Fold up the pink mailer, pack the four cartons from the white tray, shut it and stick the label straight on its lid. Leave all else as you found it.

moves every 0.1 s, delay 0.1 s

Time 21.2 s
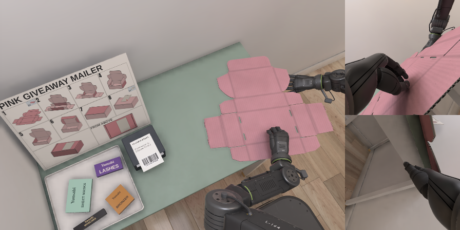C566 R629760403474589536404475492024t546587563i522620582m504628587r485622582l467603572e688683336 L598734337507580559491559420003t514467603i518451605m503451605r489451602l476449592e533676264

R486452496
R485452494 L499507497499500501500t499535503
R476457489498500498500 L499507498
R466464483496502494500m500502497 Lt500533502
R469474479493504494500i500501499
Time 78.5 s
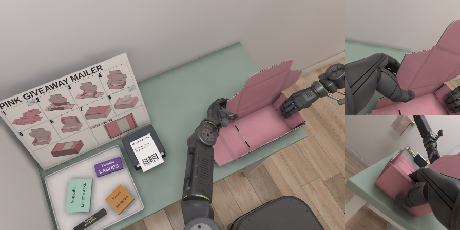C566 R615731358476596487414473457021t514535603i518568605m504569605r490568602l477573592e691644352 L552708352585545528537489408045t513490604i518432606m503432605r490431602l477430591e521666246

L477486491
L479486490500501501500
L490488485501504506500
L503491479502509511500
L512492475503512516500
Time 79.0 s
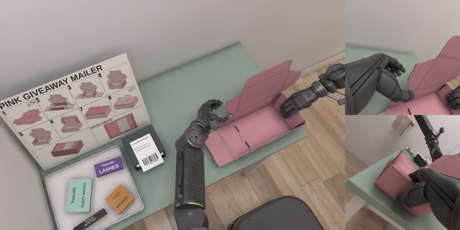C566 R615731358476596487414473457021t514535603i518568605m504569605r490568602l477573592e691644352 L544704348584547527536490407045t513490604i518432606m503432605r490431602l477430591e518663242

Rt498513494m500498499l499502499 L516493474503514518500
L517493474503514518500
L519494475502514518500i499500500
Rt501515495 L520496476502514518500e495483492
Rt502516494i500493499 L522497479502514518500e496485495
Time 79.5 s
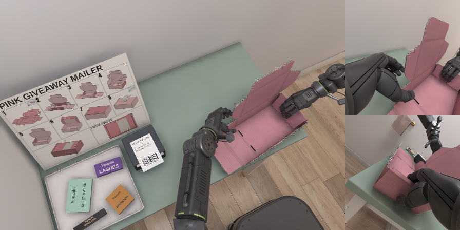C566 R615731358476596487414473457021t511533604i518566605m504568604r490569602l477573592e691644352 L550701335571569513516502401046t513490604i518431606m503432605r490431602l477430591e515656235

Rt504518493 L525500485503514518500e498489504
Rr500498500 L528504493503514518500i500501500
Rt505519493i499494499 L529507502503514518500i501502500
Rt506519493m499498500l499501500 L529509509502514518500
L529511513502514518500
